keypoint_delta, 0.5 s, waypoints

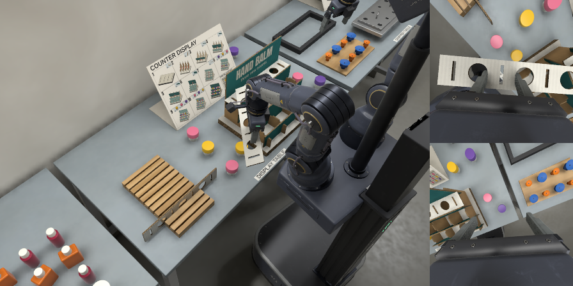R 489 854 1316, -10 98 17, 87 0 49, 110. L 130 964 826, -3 100 5, -7 -5 100, 58. Base. Camera 1183, 0 78 63, 100 0 0

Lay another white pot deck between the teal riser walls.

R500500500 L571528602485491509414488544 B500500500
